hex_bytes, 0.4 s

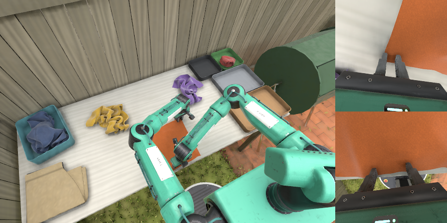R 91 1051 300, 0 100 0, 85 0 53, 68. L 100 1047 596, 0 100 0, -85 0 -53, 20. Base. Camera 1067, 2 85 53, 100 -2 0

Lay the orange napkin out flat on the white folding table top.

81E80070880080080061F7EA9476AA80A7EA7FFAE0800800800
